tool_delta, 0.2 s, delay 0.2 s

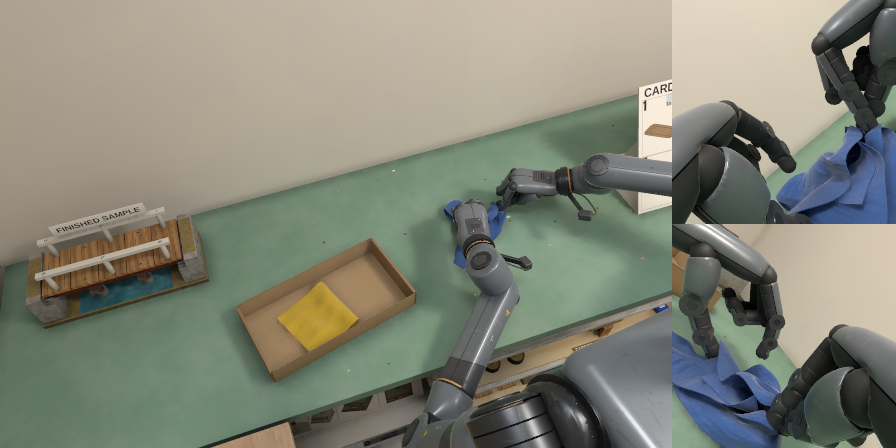R 324 982 841, -51 85 12, -83 -52 18, 0, tips 9 46 122, 23 41 121, 6 46 64, -14 43 56. L 239 979 794, -5 79 61, 6 61 -79, 22, tips 17 -20 123, 26 -73 125, 6 -44 75, -13 -40 67. Camera 1027, -5 77 63, 100 7 0

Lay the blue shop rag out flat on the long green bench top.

R500500500500500500501t510516494i500490495m500499500r500500500 L499495503500500500501t500500500i500500500m500500500r500500500
